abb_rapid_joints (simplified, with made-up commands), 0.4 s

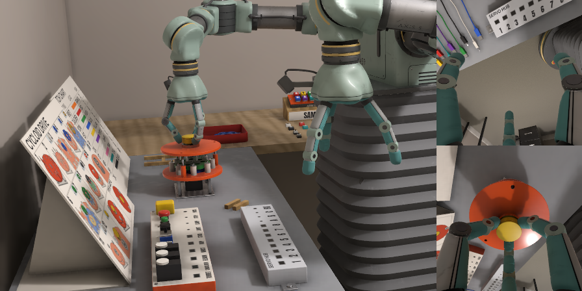R joints 96 20 -99 87 -115 100 46, 534 -67 132, 0 0 -100, -99 17 0, 32, tips 0 -25 145, 20 11 145, -22 12 146. L joints 118 83 -106 104 -128 125 -113, 378 509 209, 0 0 -100, 0 -100 0, 142, tips 0 82 147, 71 -41 147, -71 -41 147. Torso joints 323. Base. Camera 781 1525 494, -19 -95 -23, -98 21 -6
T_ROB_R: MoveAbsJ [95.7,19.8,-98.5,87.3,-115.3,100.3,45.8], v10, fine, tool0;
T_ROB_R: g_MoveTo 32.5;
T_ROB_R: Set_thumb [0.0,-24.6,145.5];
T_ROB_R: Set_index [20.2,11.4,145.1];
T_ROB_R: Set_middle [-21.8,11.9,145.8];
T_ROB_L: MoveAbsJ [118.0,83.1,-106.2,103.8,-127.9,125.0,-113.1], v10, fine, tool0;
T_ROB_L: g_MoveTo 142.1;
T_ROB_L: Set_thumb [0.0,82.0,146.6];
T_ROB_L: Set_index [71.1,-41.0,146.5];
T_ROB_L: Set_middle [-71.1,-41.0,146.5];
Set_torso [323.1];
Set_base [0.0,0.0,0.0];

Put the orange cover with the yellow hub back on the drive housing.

T_ROB_R: MoveAbsJ [95.2,19.8,-98.8,87.4,-115.5,99.8,45.0], v10, fine, tool0;
T_ROB_R: g_MoveTo 17.7;
T_ROB_R: Set_thumb [0.0,-14.6,141.5];
T_ROB_R: Set_index [6.7,5.2,138.5];
T_ROB_R: Set_middle [-7.4,3.3,138.8];
Set_base [0.2,0.1,0.0];
